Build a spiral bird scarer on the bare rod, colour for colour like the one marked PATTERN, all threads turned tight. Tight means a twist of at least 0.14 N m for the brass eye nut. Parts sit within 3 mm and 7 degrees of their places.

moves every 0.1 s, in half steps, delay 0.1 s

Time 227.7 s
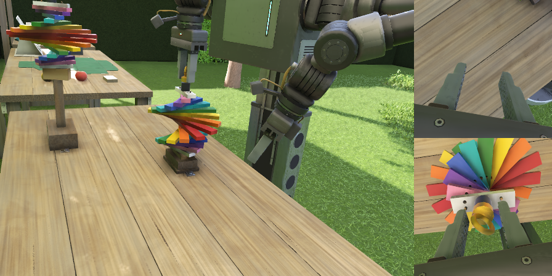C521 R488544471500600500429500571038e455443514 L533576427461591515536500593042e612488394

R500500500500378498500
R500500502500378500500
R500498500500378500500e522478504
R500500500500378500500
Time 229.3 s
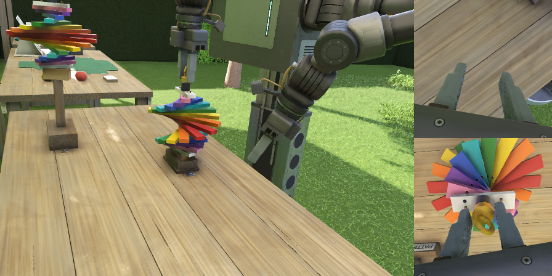C521 R488544471500600500560500420026e464434515 L533576427460591515536500593042e612488394

hold
hold
hold
hold
hold
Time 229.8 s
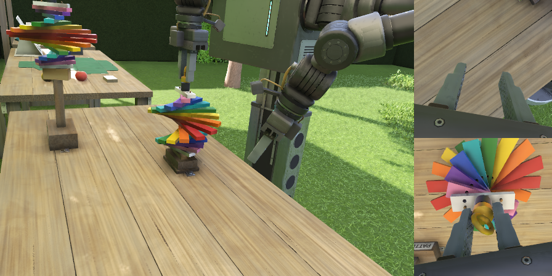C521 R488544471500600500560500420025e464434515 L533576427460591515536500593042e612488394

R500502502500548500500
R500502500500594500500
R500502500500620500500
R498500500500622500500
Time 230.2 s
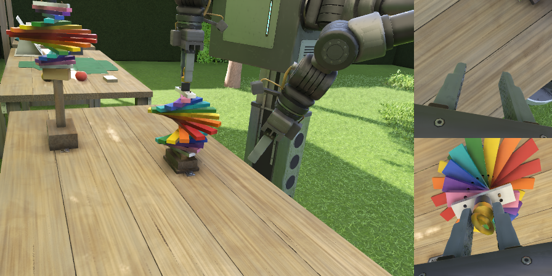C521 R488544471500600500513500401025e461436515 L533576427460591515536500593042e612488394

R500500500500622500500e480518498
R500502500500622500500
R500502502500622502500
R500500502500624502500
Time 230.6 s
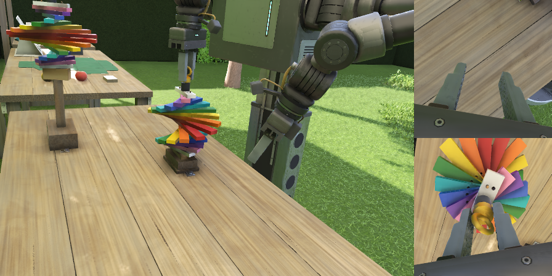C521 R488544471500600500435500424025e457440515 L533576427460591515536500593042e612488394

R498500500500624500500e484518496
R498502500500622500500
R500500502500622500500
R500500502500622500500
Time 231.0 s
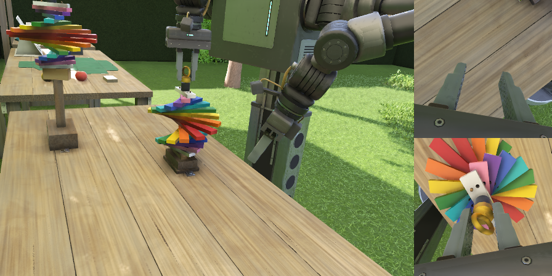C521 R488544471500600500400500498025e453444514 L533576427460591515536500593042e612488394

R500502500500624500500e488518496
R500502500500622500500
R500500502500620500500
R500500502500622500500
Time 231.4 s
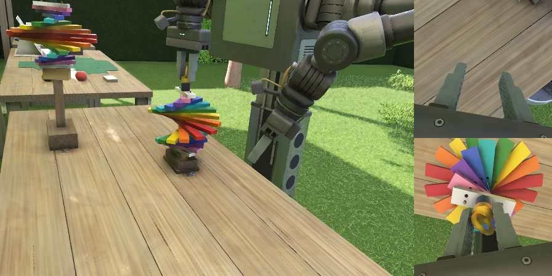C521 R488544471500600500433500574025e450448513 L533576427460591515536500593042e612488394

R500500500502622500500
R500500500502622500500e492518496
R500500500500622500500
R500500502500624500500
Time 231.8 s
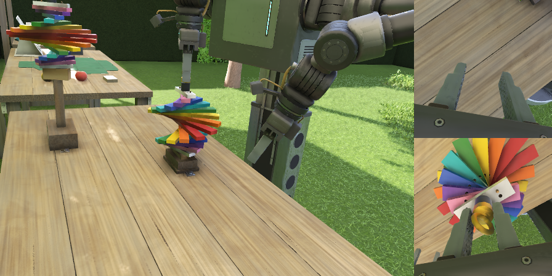C521 R488544471500600500512500599025e448453513 L533576427461591515536500593042e612488394

R500500500500620500500e494514496
R500500500500622500500e506496498
R500500500500624500500
R500500500500616500513e498506498
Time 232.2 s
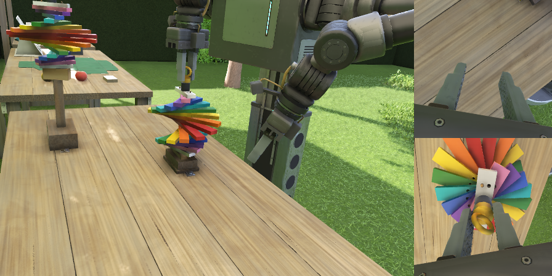C521 R488544471500600500575500566025e447454512 L533576427461591515536500593042e612488394

R500500500500576500500
R500500500500536500500
hold
hold
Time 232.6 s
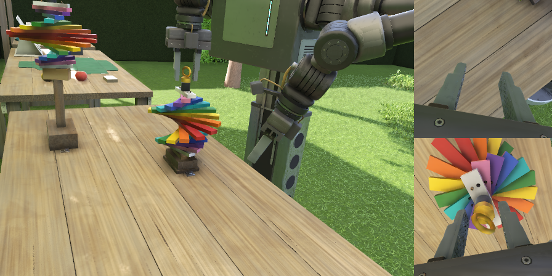C521 R488544471500600500597500525038e447455512 L533576427461591515536500593042e612488394

hold
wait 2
R500500500500454500500
R500500500500406500500
R500500502500382500500e512478504
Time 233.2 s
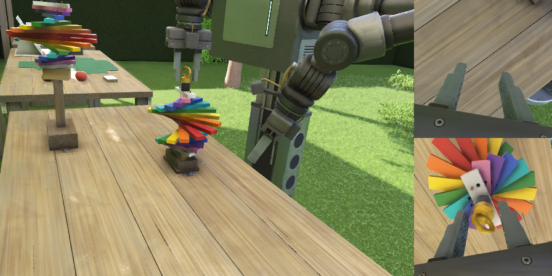C521 R488544471500600500590500544038e447454512 L533576427461591515536500593042e612488394

R500500502500380500500
R500500502500378500500
R500500500500378500500
R500500500500378500500e514476504
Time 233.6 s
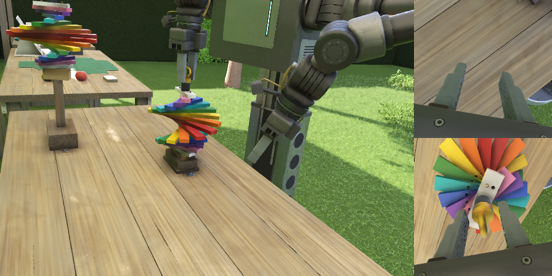C521 R488544471500600500527500596038e449450513 L533576427460591515536500593042e612488394

R500500500500378500500
R500498502500378500500
R500498502500378500500
R498500500500380500500e516476506
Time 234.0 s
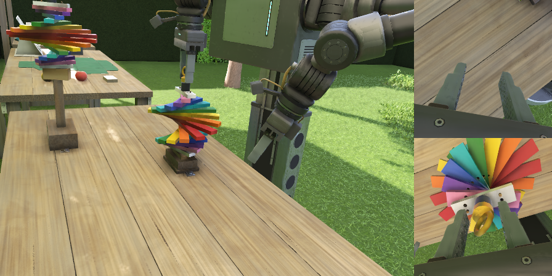C521 R488544471500600500446500584038e452446514 L533576427460591515536500593042e612488394

R500500500500378500500
R500500500500378500500
R500500500500378500500
R500500500500378500500e518478504
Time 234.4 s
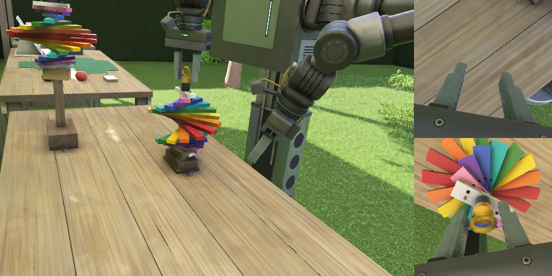C521 R488544471500600500401500516038e456442514 L533576427460591515536500593042e612488394

R500500500500378498500
R500498500500380498500
R500498500500378500500e520480504
R500500502500378500500
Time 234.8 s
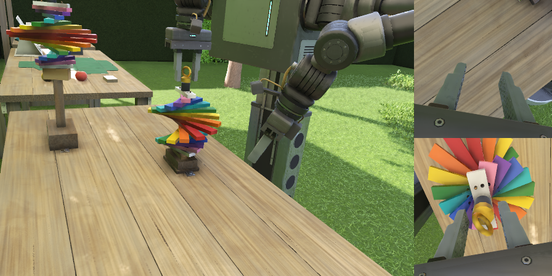C521 R488544471500600500422500437038e459438515 L533576427460591515536500593042e612488394

R500500502500378500500e524478504
R500500500500380500500
R500500500500386500477e504496500
R500500500500422498500
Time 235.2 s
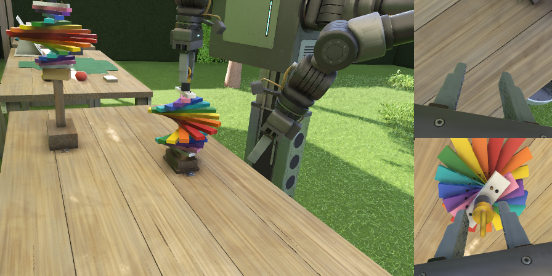C521 R488544471499600500495500400038e463435515 L533576427460591515536500593042e612488394

R498500500500466498500
R498500500500490500500
hold
hold
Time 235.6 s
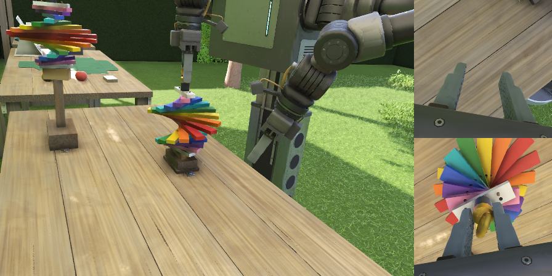C521 R488544471500600500521500402025e462435515 L533576427461591515536500593042e612488394

hold
hold
hold
hold
R500500502500548500500
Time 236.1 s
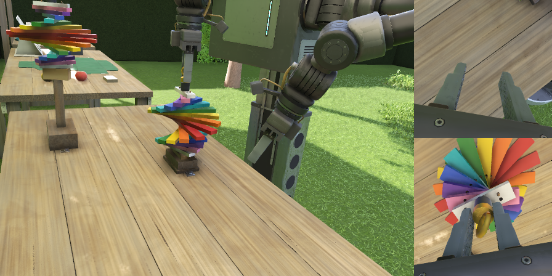C521 R488544471500600500521500402025e462435515 L533576427461591515536500593042e612488394

R500500502500596500500
R498500500500620500500
R498500500500622500500
R500500500500624500500e482518498
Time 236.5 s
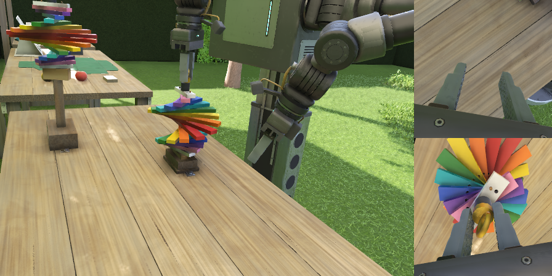C521 R488544471500600500450500413025e458439515 L533576427460591515536500593042e612488394

R500500502500622500500
R500500502500622500500
R500500502500622500500
R500500500500624500500e486518496
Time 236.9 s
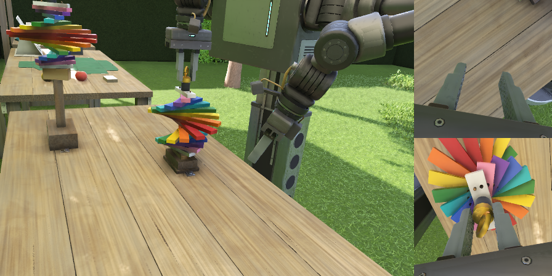C521 R488544471500600500402500480025e454443514 L533576427460591515536500593042e612488394

R500500500500624500500
R500500500500624500500
R500500502500622500500
R500500502500622500500e488518496
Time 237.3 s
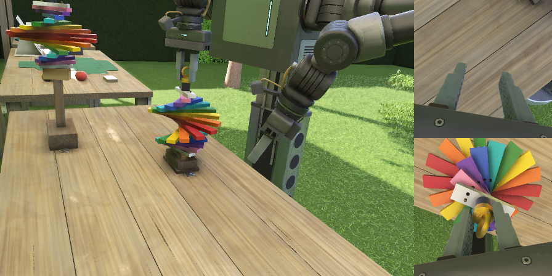C521 R488544471500600500415500552025e452446514 L533576427460591515536500593042e612488394

R500500502502622500500
R500500500500624500500
R500500500500622500500
R500500500500622500500e492518496
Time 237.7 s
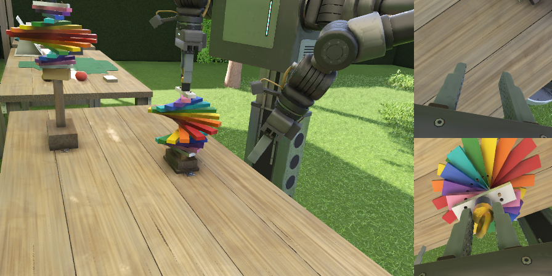C521 R488545471500600500493500600025e448452513 L533576427461591515536500593042e612488394

R502500500500624500500
R502500500500624500500
R500500500500624500500e496506500
R500500500500622500500e502494502
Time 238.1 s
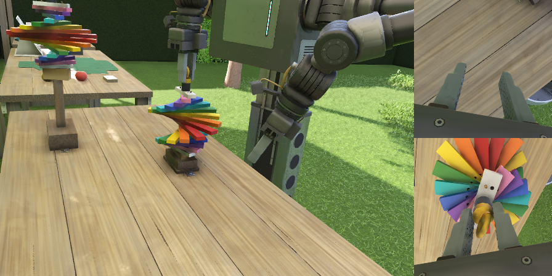C521 R488545471500600500571500570025e447455512 L533576427461591515536500593042e612488394

R500500500500614500513
R500500500500578500500
R500500500500536500500
R500500500500510500500
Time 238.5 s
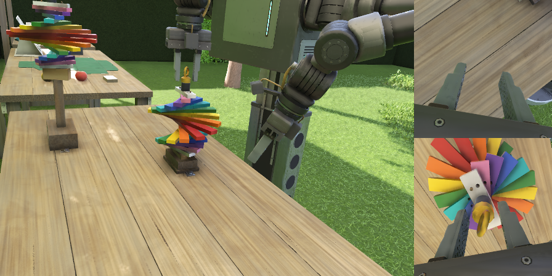C521 R488544471500600500597500523038e447455512 L533576427460591515536500593042e612488394

hold
hold
hold
hold
R500500502500460500500e504488502
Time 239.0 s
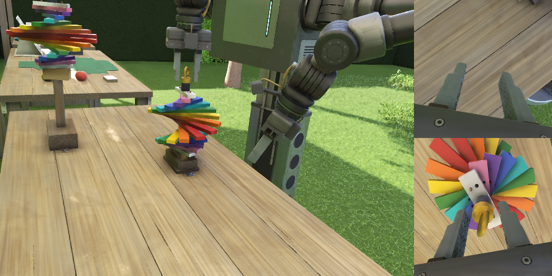C521 R488544471500600500598500521038e447455512 L533576427460591515536500593042e612488394

R500500502500420500500
R500498500500398500500
R500498500500398500500
R500500500500396500500e510480506
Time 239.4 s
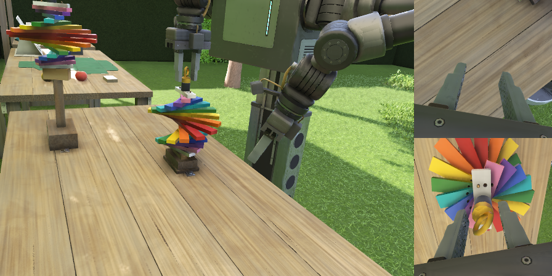C521 R488544471500600500567500574038e448452512 L533576427461591515536500593042e612488394

R500500500500396500500
R500500500500396500500
R500500502500398500500e510480504
R500500502500398500500
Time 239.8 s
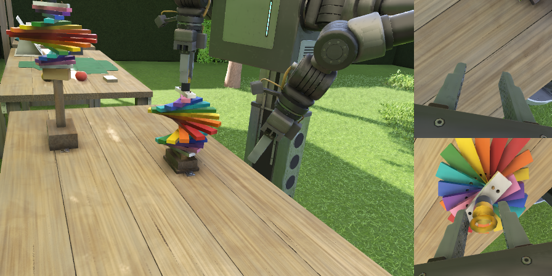C521 R488545471500600500502500600038e450449513 L533576427460591515536500593042e612488394

R498500502500402500477
R500500500500434500500
R500500500500468500500
hold
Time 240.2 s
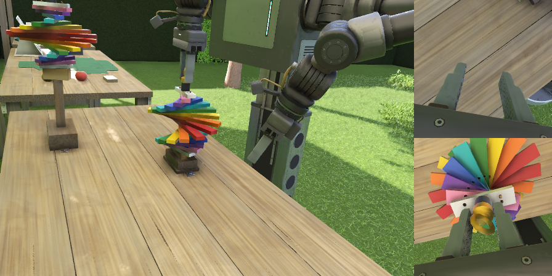C521 R488545471500600500455500590026e452446513 L533576427461591515536500593042e612488394

hold
hold
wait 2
R500500500500540500500
R500500500500580500500e490510500
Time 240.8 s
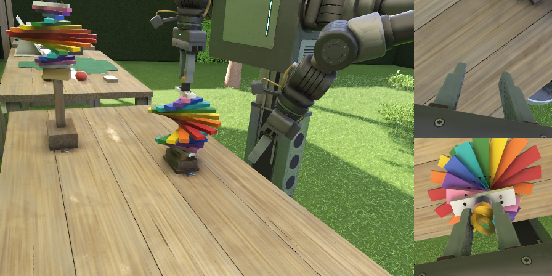C521 R488545471500600500462500593025e452447513 L533576427460591515536500593042e612488394

R500500500500602500500
R500500500500604500500
R500500500500602500500
R500500500500602500500e490514498
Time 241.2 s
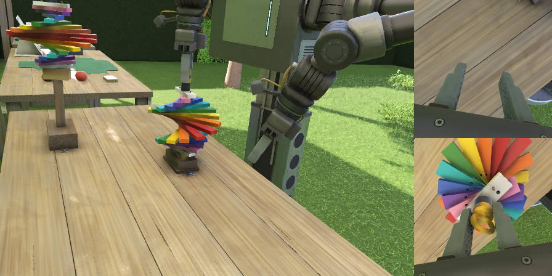C521 R488545471500600500531500595025e449450513 L533576427461591515536500593042e612488394

R500500500500604500500
R500500500500600500500
R500500500500578500500
R500500500500478500500
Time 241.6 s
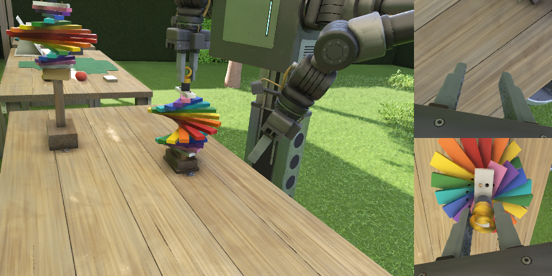C521 R488544471500600500582500558028e448453512 L533576427460591515536500593042e612488394

hold
hold
hold
R500500502500502500500
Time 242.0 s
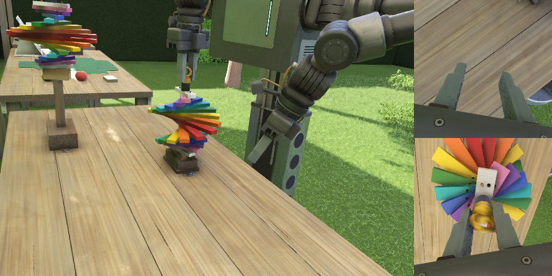C521 R488544471500600500567500574025e448453512 L533576427460591515536500593042e612488394

R500500502500506500490
R500500500500516500500
R500500500500526500500
R500500500500494500500
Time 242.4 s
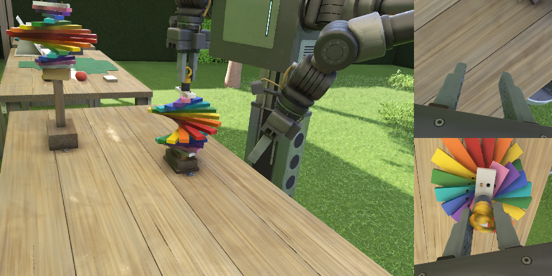C521 R488544471500600500572500569026e448453512 L533576427461591515536500593042e612488394

hold
R500500502
R500500502500500500500
hold
R500500500500500500517
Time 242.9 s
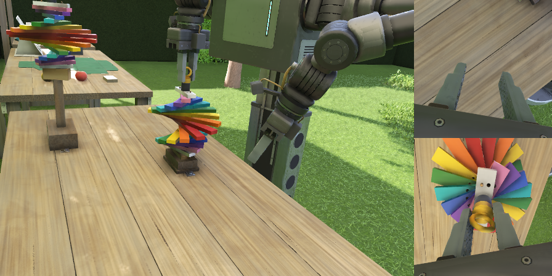C521 R488544471500600500568500574025e448453512 L533576427460591515536500593042e612488394

hold
hold
hold
hold
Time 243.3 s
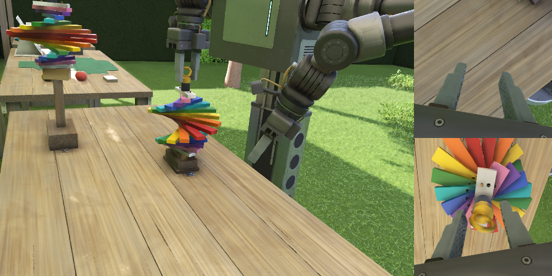C521 R488544471500600500568500574042e448453512 L533576427460591515536500593042e612488394

hold
R500494502
R500486502
R500470502
R500452500
R488440504
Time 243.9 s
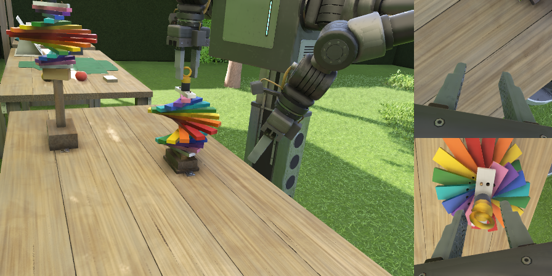C521 R488541471500600500568500574042e448450514 L533576427461591515536500593042e612488394

R468436514504500504500
R436446532506500506500e492440552
R406468551508500508500e476444568
R384490565508500508500e456466574
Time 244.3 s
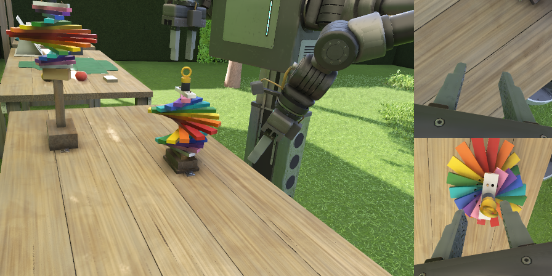C521 R482530474497600502567500574042e447442520 L533576427460591515536500593042e612488394

R378502571508500508500e446488570
R382508567508500508500e448498564
R394514561508500508500e454504554
R412520554508500508500e464508542
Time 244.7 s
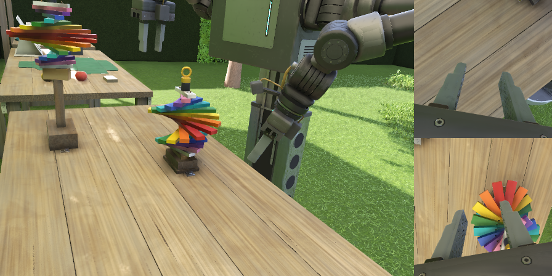C521 R456530489492599508567500574042e435438537 L532576427461591515536500593042e612488394

R430520542506500506500
R450518530504500506500
R466514520
R482510512
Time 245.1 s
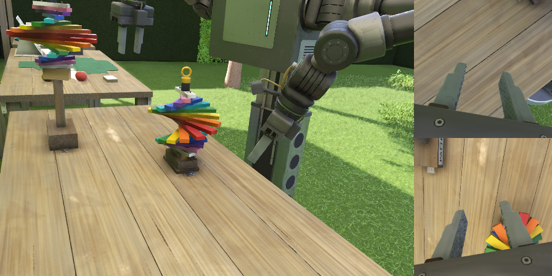C521 R443534497488599511567500574042e430440542 L533576427461591515536500593042e612488394

hold
hold
hold
hold
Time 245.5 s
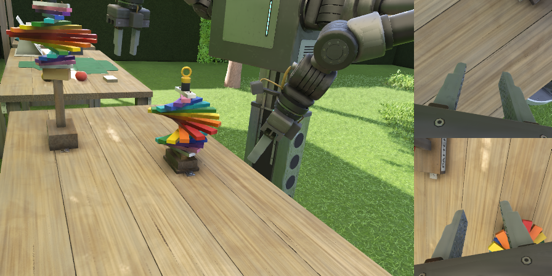C521 R441534498487599511567500574042e430441543 L533576427460591515536500593042e612488394

hold
R500500498
hold
hold
hold
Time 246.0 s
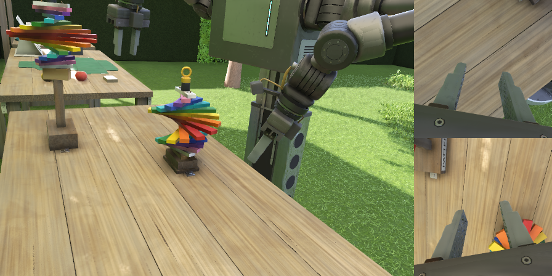C521 R441534498487599511567500574042e430441542 L533576427461591515536500593042e612488394

hold
hold
hold
hold
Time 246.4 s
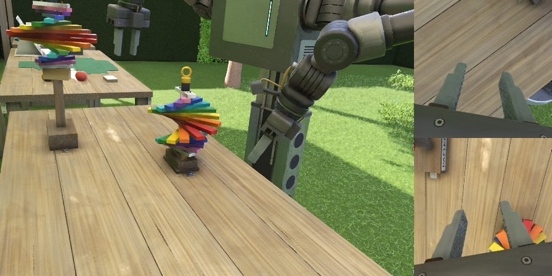C521 R441534498487599511567500574042e430441542 L533576427461591515536500593042e612488394

hold
hold
hold
hold
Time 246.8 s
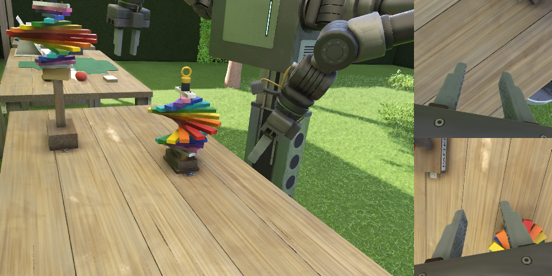C521 R441534498487599511567500574042e430441542 L533576427461591515536500593042e612488394

done
